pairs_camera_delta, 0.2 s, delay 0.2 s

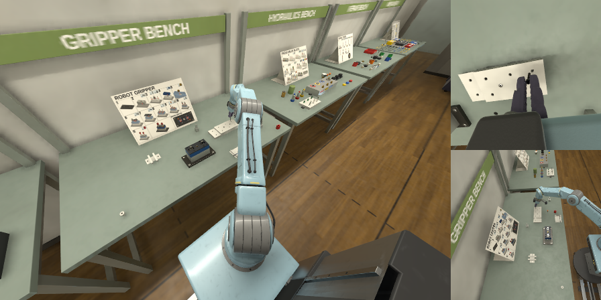R 33 -237 1022, -20 48 86, 79 -45 43, 6. Base. Camera 665, 0 -68 -73

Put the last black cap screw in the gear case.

position x=-50 y=+23 z=-71 rotation rx=+0.2 ry=-4.1 rz=-4.4 grip=-6 | base forward=+0 left=+0 turn_left=+0.0
